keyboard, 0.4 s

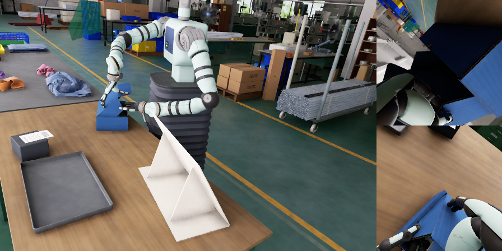R -324 506 1366, 51 85 13, -82 53 -21, 81, tips 13 -31 88, 18 110 90, 4 110 91. L -307 531 1358, -96 6 -26, 26 -1 -96, 0, tips 13 -30 104, 17 -38 104, 4 -39 102. Base. Camera 1462, 4 40 91, 100 -10 0

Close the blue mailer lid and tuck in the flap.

R> d1 f1 j2 thumb 0 0 1 L> j2
